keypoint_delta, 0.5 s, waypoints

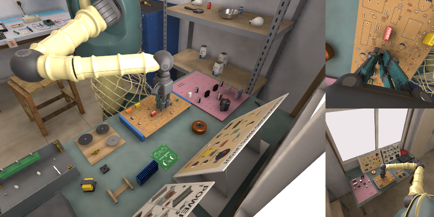R -1 566 644, 0 100 0, -69 0 73, 12. Base. Camera 629, 0 68 74, 100 0 0

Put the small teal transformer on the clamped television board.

R501500499496500503506500497 B500500500
